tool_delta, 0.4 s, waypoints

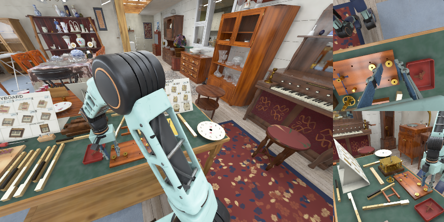R -296 544 360, 0 100 -1, -93 0 -37, 42. Base. Camera 603, 0 58 81, 100 0 0

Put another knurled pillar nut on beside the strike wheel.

R498501519500499499500 B500500500
